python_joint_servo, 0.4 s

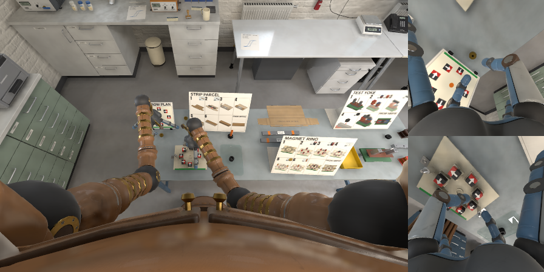R joints -67 11 41 82 -7 -90 116, 524 51 104, 0 0 -100, 1 -100 0, 46, tips 0 -33 179, 142 0 161, 0 33 179, -142 0 161. L joints -9 16 22 79 -6 -93 -13, 646 323 134, 0 0 -100, -100 0 0, 45, tips 0 32 178, 146 0 158, 0 -32 179, -146 0 157. Torso joints 741. Base. Head 0 63. Camera 100 2 1105, 45 0 -89, 0 -100 0
right.servo_j([-1.164, 0.200, 0.707, 1.423, -0.130, -1.567, 2.031])
right.gripper.move(0.046)
right.move_thumb(0.000, -0.033, 0.179)
right.move_index(0.142, 0.000, 0.161)
right.move_middle(0.000, 0.033, 0.179)
right.move_ring(-0.142, 0.000, 0.161)
left.servo_j([-0.153, 0.272, 0.389, 1.371, -0.103, -1.621, -0.227])
left.gripper.move(0.045)
left.move_thumb(0.000, 0.032, 0.178)
left.move_index(0.146, 0.000, 0.158)
left.move_middle(0.000, -0.032, 0.179)
left.move_ring(-0.146, 0.000, 0.157)
torso.move(0.741)
base.move(0.000, 0.000, 0.000)
head.move(-0.001, 1.100)

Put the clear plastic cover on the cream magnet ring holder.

right.gripper.move(0.192)
right.move_thumb(0.000, -0.106, 0.180)
right.move_index(0.116, 0.000, 0.177)
right.move_middle(0.000, 0.109, 0.179)
right.move_ring(-0.116, 0.000, 0.177)
left.move_index(0.145, 0.000, 0.158)
left.move_ring(-0.146, 0.000, 0.158)
base.move(0.000, 0.000, -0.001)
